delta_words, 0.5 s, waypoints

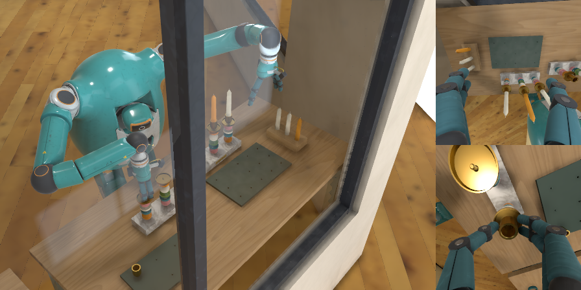R -251 1257 1152, 1 100 0, 42 0 -91, 32, tips 0 -25 145, 12 23 146, -12 25 147. L 184 1038 1447, 0 100 0, -74 0 -67, 126, tips 0 75 145, 12 -74 147, -12 -74 147. Base. Camera 1432, 1 67 75, 100 -1 0

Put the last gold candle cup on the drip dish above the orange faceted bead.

R up 12 open 2t500500501i500502500m500500500 L right 0 B500500500
